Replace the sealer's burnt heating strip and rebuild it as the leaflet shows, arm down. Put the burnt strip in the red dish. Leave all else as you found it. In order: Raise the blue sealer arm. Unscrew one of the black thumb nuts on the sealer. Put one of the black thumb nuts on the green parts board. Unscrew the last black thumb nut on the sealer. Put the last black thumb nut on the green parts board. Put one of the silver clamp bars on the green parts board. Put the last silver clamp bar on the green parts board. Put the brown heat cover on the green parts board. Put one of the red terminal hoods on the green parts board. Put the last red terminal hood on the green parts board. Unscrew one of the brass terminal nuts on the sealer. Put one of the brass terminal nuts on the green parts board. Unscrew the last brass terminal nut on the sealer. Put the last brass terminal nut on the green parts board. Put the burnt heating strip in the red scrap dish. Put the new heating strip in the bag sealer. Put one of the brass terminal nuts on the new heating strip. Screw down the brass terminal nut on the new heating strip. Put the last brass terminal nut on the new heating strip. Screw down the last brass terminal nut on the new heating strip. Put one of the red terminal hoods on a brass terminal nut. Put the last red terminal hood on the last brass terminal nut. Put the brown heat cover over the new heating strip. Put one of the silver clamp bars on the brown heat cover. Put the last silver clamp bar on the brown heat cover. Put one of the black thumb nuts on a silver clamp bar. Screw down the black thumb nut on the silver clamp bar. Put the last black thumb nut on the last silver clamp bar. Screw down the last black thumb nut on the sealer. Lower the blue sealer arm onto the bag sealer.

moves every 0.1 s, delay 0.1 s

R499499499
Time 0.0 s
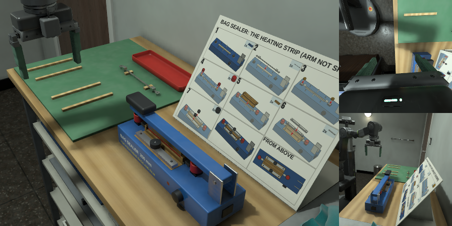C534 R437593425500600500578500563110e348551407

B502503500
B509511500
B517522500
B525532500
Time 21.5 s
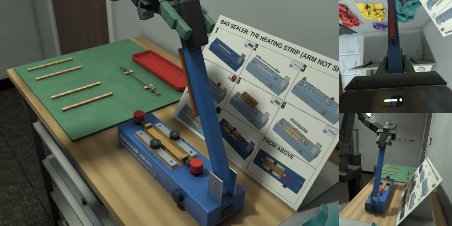C534 R514556386553543427581500558040e404496401

R511495480506501505500
R512496479506501505500
R512497479506501505500
R512498479506501505500
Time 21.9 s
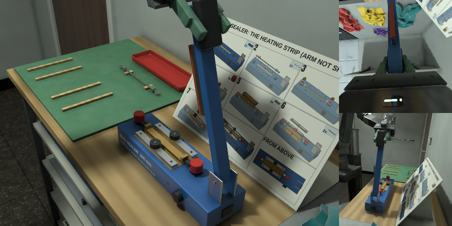C534 R520554379549555432581500559040e406497398

R512499479506501505500
R512500479506501505500
R512500479506501505500
R512501480506501505500
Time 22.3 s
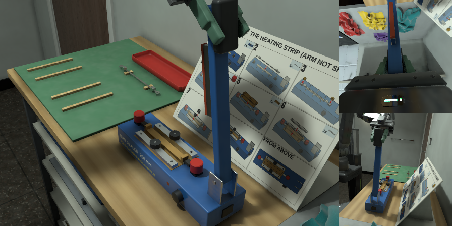C534 R525553371544566439581500559040e410499395

R511502481505501504500
R509502483504501504500
R508503485503501503500
R505503488502501502500
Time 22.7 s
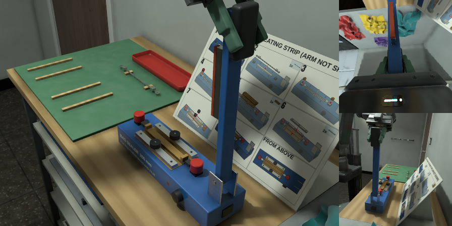C534 R530553365539574446581500558040e416502392

R503502492501501501500
R501502494
hold
hold
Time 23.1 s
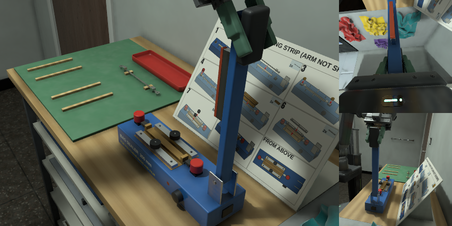C534 R531553363538577448581500558040e417503391

hold
R501502495500501501500
R503503492501501502500
R503503491502501502500
R503503491502501502500
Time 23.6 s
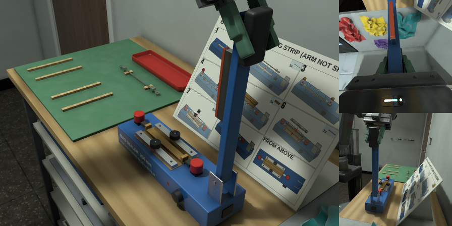C534 R532554361536578450581500558040e420504391

hold
hold
hold
R500502495500501500500
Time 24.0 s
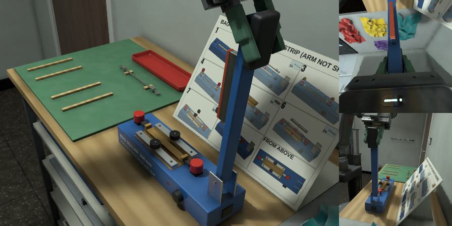C534 R533554360535580451581500558040e421505390

R502503492501501501500
R504504491502501502500
R504504492501501502500
R501503494500501501500
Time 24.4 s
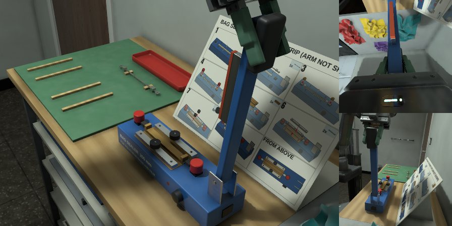C534 R535555357533583454581500558040e424507389

R499502496
hold
hold
R500503495500501501500
R502504492501501501500
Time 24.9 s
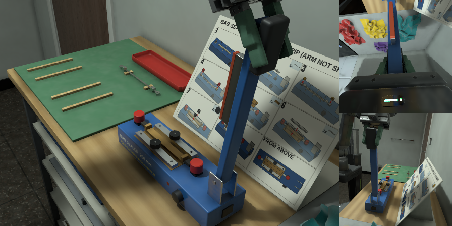C534 R535555357532583455581500558040e425508388

R503504491502501502500
R503504491502501502500
hold
R499502497
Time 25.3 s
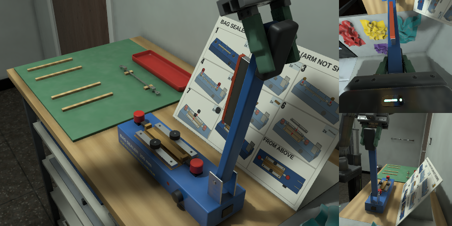C534 R537556354530586458581500558040e428510387

hold
hold
R500503495500501501500
R502504493501501501500
R503505491502501502500
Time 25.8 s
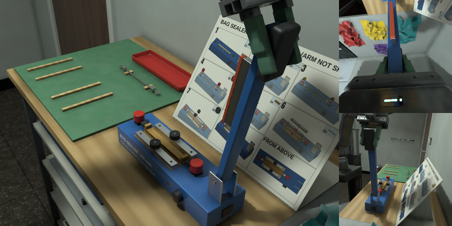C534 R538556353529587460581500558040e429511386

R503505492501501502500
R502504494
hold
hold
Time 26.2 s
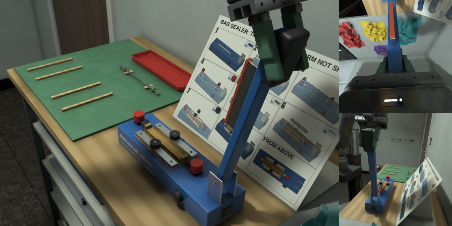C534 R539557351527588462581500558040e432514385

R498502498
R498502498499500500522
hold
hold
hold
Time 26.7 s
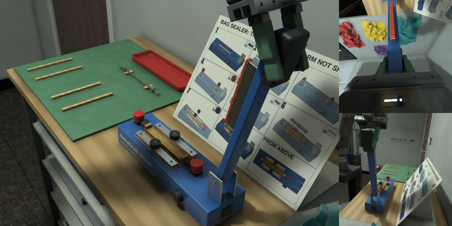C534 R539557351527588462581500558046e432514385

hold
hold
hold
hold
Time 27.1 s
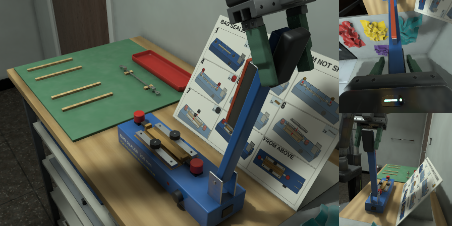C534 R539557351527588461581500558062e432514385

hold
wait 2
R498499502
hold
hold
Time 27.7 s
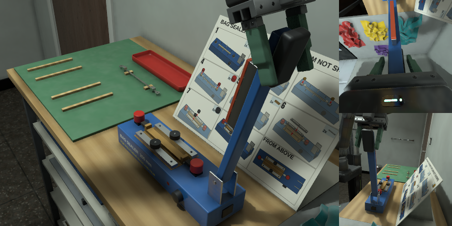C534 R539557351527588461581501558062e432514385

R498499500
hold
R498499501
R493499507501501500500
R487498516502501501500
R480497526503500502500
